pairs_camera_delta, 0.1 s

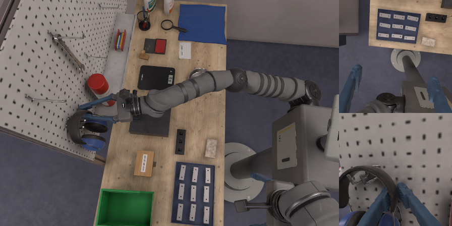R -294 -4 742, -99 12 -6, -13 -96 23, 7. L 247 250 615, 0 33 94, 15 -93 33, 124. Camera 1212, 0 -33 -94

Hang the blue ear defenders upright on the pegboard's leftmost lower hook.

R: position x=-1 y=+5 z=+14 rotation rx=-0.5 ry=-0.5 rz=+0.2 grip=-7 | L: position x=+0 y=+0 z=+0
